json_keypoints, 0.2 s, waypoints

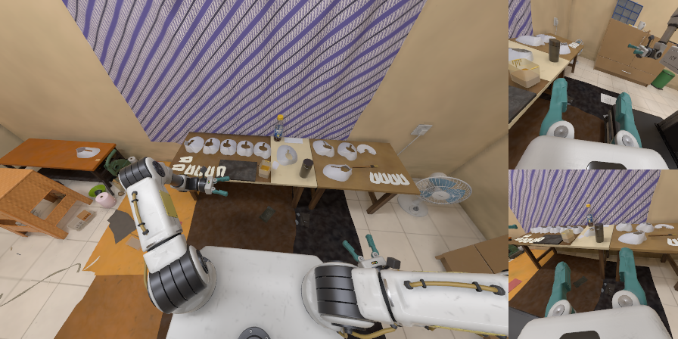R 237 -346 209, 96 27 -7, 28 -95 15, 72. L 447 174 185, 8 -99 -7, -100 -8 5, 72. Camera 18 8 842, 63 5 -77, 9 -100 0
{"right": {"points": [121.7, -379.3, 217.4, 223.8, -302.8, 201.9, 249.8, -390.0, 215.8]}, "left": {"points": [437.9, 293.9, 193.1, 401.1, 170.9, 187.1, 492.8, 178.1, 182.8]}}

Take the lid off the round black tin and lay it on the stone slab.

{"right": {"points": [121.7, -379.3, 181.1, 223.8, -302.8, 165.6, 249.8, -390.0, 179.5]}, "left": {"points": [437.5, 293.9, 156.4, 400.7, 171.0, 150.2, 492.3, 178.2, 146.0]}}
